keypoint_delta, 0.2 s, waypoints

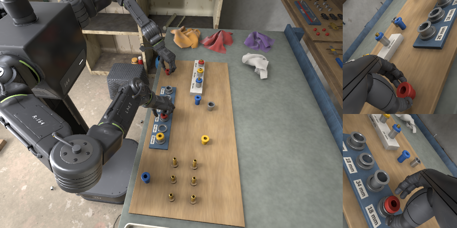R -48 615 491, 0 100 0, 93 0 36, 39, tips 12 14 105, 20 65 106, 5 65 106, -8 34 51, -18 34 46. L -30 640 794, 4 100 -3, -81 5 59, 24, tips 13 -21 104, 20 -56 106, 5 -57 105, -8 -34 53, -18 -33 48. Base. Camera 1539, -2 79 62, 100 2 0

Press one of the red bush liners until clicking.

R486501494495499498503500502t500500500m500500500r500500502l501499502 L500495499512499492488501510t501490498i499506498m500504498r500500498l500500498 B500500500
